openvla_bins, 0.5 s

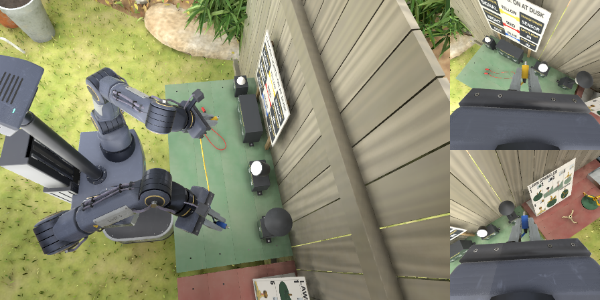R -16 201 743, 62 52 59, -36 85 -37, 14. L -44 -97 886, 54 -6 84, 54 79 -30, 14. Base. Camera 1315, 5 -39 -92

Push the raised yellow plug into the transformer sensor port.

127 121 101 126 129 115 0 124 94 118 127 134 138 0 128 128 128
